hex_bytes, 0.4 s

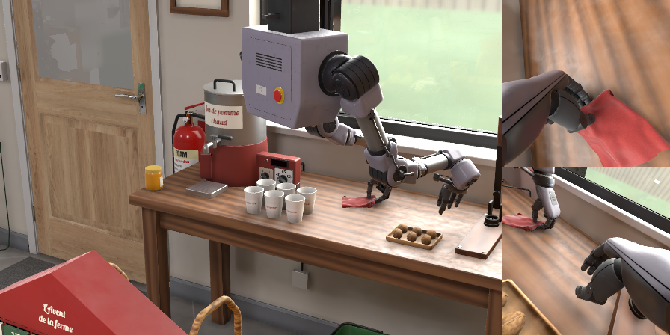R 644 967 2433, -22 96 19, 24 -13 96, 32, tips 15 23 124, 23 70 125, 5 70 125, -13 70 121, -33 71 109. L 450 1027 2685, -44 89 14, -87 -46 20, 14, tips 15 -33 124, 22 -62 125, 5 -62 125, -11 -41 64, -27 -37 58. Base. Camera 1850, 0 32 95, 100 1 0

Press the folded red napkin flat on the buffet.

800800800800800800AB28008008008008008008008008008008008008008008007FE7E479681B7FA7FCC987F97EF8028008008008008007FE800800800800800800800800800
